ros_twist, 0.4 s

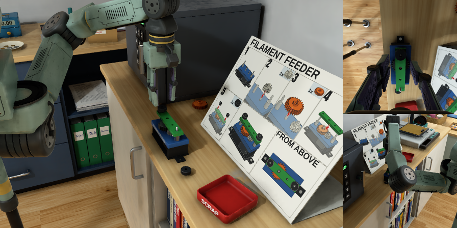R 576 56 994, 0 0 -100, 100 6 0, 40. Base. Camera 343 -724 1405, 27 82 -50, 95 -31 0

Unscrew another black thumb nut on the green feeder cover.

twist: {linear: {x: 0.000, y: 0.019, z: -0.066}, angular: {x: 0.00, y: 0.00, z: 0.00}}
gripper: {position: 0.040}
cmd_vel: {linear: {x: 0.000, y: 0.000}, angular: {z: 0.000}}
